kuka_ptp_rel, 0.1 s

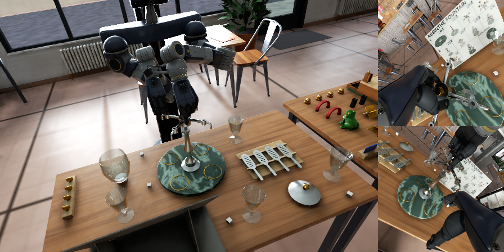R joints -60 55 36 120 -51 -115 -16, 421 -74 226, 0 0 -100, 100 0 0, 96, tips 15 -12 123, 21 106 124, 4 106 125, -13 107 122, -28 104 102. L joints 2 95 -67 62 55 -94 53, 604 -23 275, -7 0 -100, -100 -1 7, 24, tips 14 -20 124, 14 -72 125, 7 -45 62, -10 -42 56, -22 -42 51. Torso joints 458. Base. Camera 1288 -164 765, -78 18 -61, 30 95 -10

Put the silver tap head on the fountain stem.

L: PTP_REL {A1 -0.56, A2 0.09, A3 0.25, A4 -1.42, A5 0.65, A6 -0.42, A7 -1.02}
L: GRIP(9.4)
